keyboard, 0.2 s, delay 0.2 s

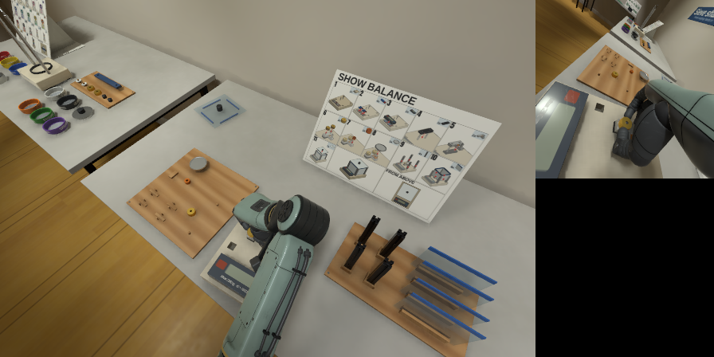R -55 611 291, -3 100 3, -67 -5 74, 9, tips 23 36 129, 24 75 131, 8 53 87, -13 50 78. Base. Camera 661, -2 79 61, 100 3 0

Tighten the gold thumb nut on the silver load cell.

> z4 thumb -10 2 0 index 10 -1 0
